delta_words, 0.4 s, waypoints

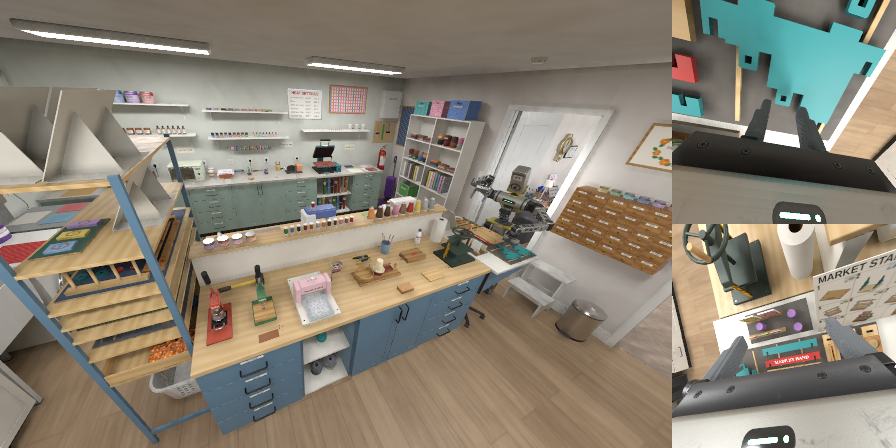R 1363 768 1946, -42 87 -27, -37 11 92, 110. L 1608 1127 1660, 0 100 0, 40 0 -92, 36. Base. Camera 1199, 2 49 87, 100 -5 0

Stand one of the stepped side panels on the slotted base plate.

R right 0 L down 47 away 1 cw 1 B500500500
